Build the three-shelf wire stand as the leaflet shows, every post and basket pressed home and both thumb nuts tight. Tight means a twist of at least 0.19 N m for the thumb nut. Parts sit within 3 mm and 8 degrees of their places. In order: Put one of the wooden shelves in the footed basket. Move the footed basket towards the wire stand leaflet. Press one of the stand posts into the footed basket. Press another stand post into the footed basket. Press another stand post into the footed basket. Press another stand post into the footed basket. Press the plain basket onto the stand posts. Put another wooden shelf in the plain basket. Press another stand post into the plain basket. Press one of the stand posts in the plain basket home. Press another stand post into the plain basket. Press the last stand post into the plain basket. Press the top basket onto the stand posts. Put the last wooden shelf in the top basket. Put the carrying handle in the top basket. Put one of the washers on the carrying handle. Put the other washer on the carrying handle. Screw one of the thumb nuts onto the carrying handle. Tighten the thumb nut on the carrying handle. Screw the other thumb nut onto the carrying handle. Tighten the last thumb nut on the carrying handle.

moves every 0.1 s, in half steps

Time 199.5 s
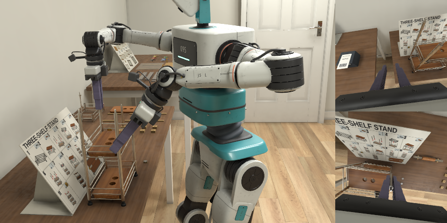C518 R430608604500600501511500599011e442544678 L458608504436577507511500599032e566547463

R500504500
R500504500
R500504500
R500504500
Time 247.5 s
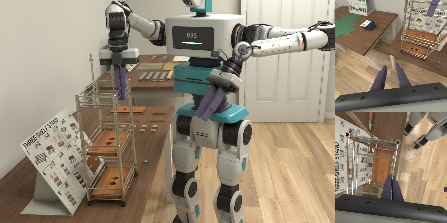C518 R458590572500600501599500489004e450519646 L525603551443577471455500589032e637543576

R502506501
R500506500
hold
R500498500
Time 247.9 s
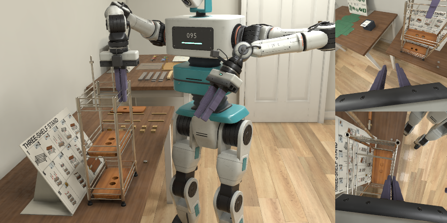C518 R458592572501600501599500489004e449520646 L525603550443577471455500589032e637543576

hold
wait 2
R500496500499498502500
R500498500
hold
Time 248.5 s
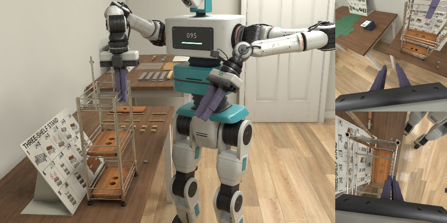C518 R458592572501600500599499489004e449520646 L525603551443577471455500589032e637543576

R500500500
R499502502
R499502502
R500502500
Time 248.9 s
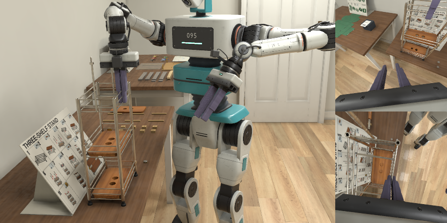C518 R458593572501600500599499489004e449520647 L525603550443577471455500589032e637543576

R500502500
R500502500
R500502500
R498504499
R498506499
R498508499
R498510499
R498512499
R499512497
hold
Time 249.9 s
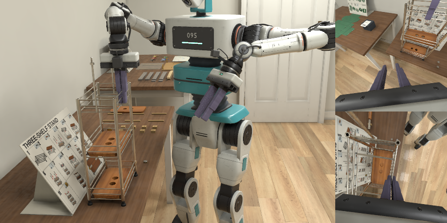C518 R458593572500600500599500489004e449521646 L525603551443577471455500589032e637543576

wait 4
R498506499
R498504499500500500528
hold
hold
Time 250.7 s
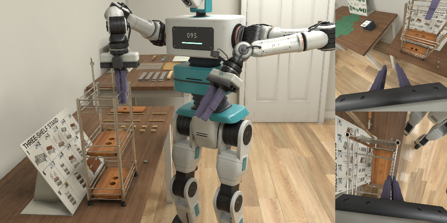C518 R458593572500600500599500489008e449521646 L525603551443577471455500589032e637543576

hold
hold
hold
hold
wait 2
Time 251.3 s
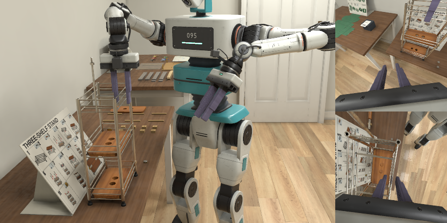C518 R458594572500600500599500489032e449521646 L525603550443577471455500589032e637543576

R500488500
R500474500
R502452501
R502434501
